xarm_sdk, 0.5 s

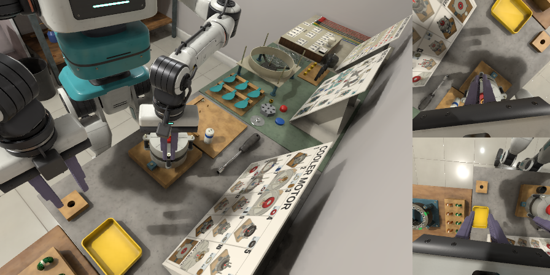R 522 -287 200, 0 0 -100, -13 99 0, 39. L 505 -47 122, 0 0 -100, -53 -85 0, 9. Base. Camera 815 -254 654, -43 48 -76, 62 77 13
right.set_servo_cartesian([521.6, -287.2, 200.1, 179.9, 0.1, -172.5])
right.set_gripper_position(262)
left.set_servo_cartesian([505.0, -46.5, 122.0, -179.9, 0.0, -32.0])
left.set_gripper_position(61)
base.move(0.0, 0.0, 0.0)

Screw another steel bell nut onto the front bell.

right.set_servo_cartesian([521.4, -287.0, 200.1, 179.9, 0.1, -172.5])
left.set_servo_cartesian([504.3, -46.6, 122.2, -180.2, 0.3, -46.3])
left.set_gripper_position(161)
base.move(-0.1, 0.1, 0.0)
